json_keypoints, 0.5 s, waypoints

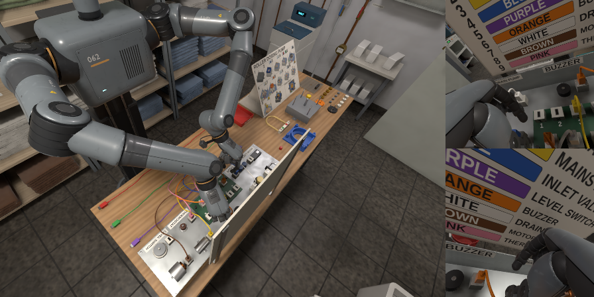R 644 -37 127, 6 10 -99, 91 -41 1, 12, tips 18 26 124, 25 65 125, 6 44 75, -13 40 67. L 540 126 116, 4 -16 -99, -91 -42 3, 10, tips 15 -27 123, 25 -64 124, 6 -43 72, -13 -40 63. Base. Camera 791 -278 858, -36 49 -79, 75 66 8
{"right": {"points": [637.2, -48.7, 245.8, 629.3, -30.4, 126.4, 658.8, -43.6, 126.8], "thumb": [17.9, 25.7, 123.7], "index": [25.2, 65.3, 125.0], "middle": [5.6, 43.8, 74.7], "ring": [-13.1, 39.8, 67.1]}, "left": {"points": [535.7, 145.2, 234.2, 526.6, 119.8, 116.4, 553.7, 132.2, 115.4], "thumb": [15.1, -27.5, 123.4], "index": [25.1, -64.3, 124.5], "middle": [5.6, -43.4, 72.1], "ring": [-13.2, -40.5, 63.2]}, "base": [0.0, 0.0, 0.000]}

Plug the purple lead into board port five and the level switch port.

{"right": {"points": [528.2, -169.6, 234.9, 517.2, -200.5, 118.5, 545.8, -210.1, 122.3], "thumb": [17.3, 27.9, 123.7], "index": [25.3, 65.7, 124.5], "middle": [5.6, 43.6, 74.3], "ring": [-13.4, 39.8, 67.2]}, "left": {"points": [485.0, 213.6, 232.3, 472.4, 247.8, 117.0, 500.7, 257.5, 120.7], "thumb": [17.1, -27.5, 123.4], "index": [24.6, -64.6, 124.4], "middle": [5.6, -43.4, 75.0], "ring": [-13.2, -40.5, 66.2]}, "base": [0.1, 0.0, 0.000]}
